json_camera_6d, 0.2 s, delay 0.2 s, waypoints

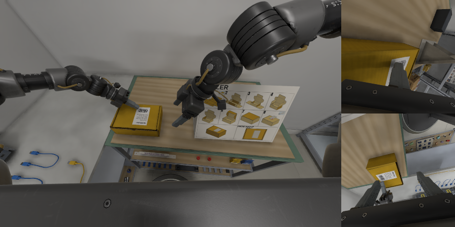R 22 -3 421, -47 49 74, -7 81 -58, 88. L -188 -38 630, 73 44 53, 68 -39 -62, 0. Base. Head -1 54. Camera 607, 0 -58 -81
{"right": {"position": [0.022, -0.003, 0.421], "rotation": [0.882, 0.325, 0.342, -0.072, 0.809, -0.584], "gripper": 0.088}, "left": {"position": [-0.188, -0.038, 0.630], "rotation": [0.069, -0.813, 0.579, 0.680, -0.386, -0.623], "gripper": 0.000}, "base": [0.000, 0.000, 0.000], "head": [-0.020, 0.951]}

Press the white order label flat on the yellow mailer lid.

{"right": {"position": [0.022, -0.003, 0.421], "rotation": [0.881, 0.323, 0.345, -0.070, 0.811, -0.581], "gripper": 0.088}, "left": {"position": [-0.180, -0.033, 0.620], "rotation": [0.308, -0.825, 0.473, 0.708, -0.133, -0.694], "gripper": 0.000}, "base": [0.000, 0.000, 0.001], "head": [-0.019, 0.951]}
